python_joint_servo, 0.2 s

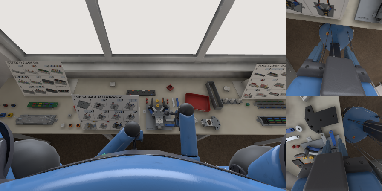R joints 0 -12 116 0 -104 92, 354 -217 95, 0 0 -100, -100 5 0, 26. L joints -44 -20 124 0 -104 41, 245 55 105, 0 0 -100, -5 -100 0, 72. Torso joints 776. Base. Camera 97 2 886, 52 1 -86, 2 -100 0
right.servo_j([0.007, -0.217, 2.030, 0.002, -1.817, 1.612])
right.gripper.move(0.026)
left.servo_j([-0.768, -0.342, 2.162, 0.001, -1.817, 0.716])
left.gripper.move(0.072)
torso.move(0.776)
base.move(0.000, 0.000, 0.000)

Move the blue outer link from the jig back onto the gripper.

right.servo_j([0.007, -0.214, 2.026, 0.002, -1.817, 1.612])
left.servo_j([-0.764, -0.339, 2.158, 0.001, -1.818, 0.712])
base.move(-0.007, -0.005, 0.049)
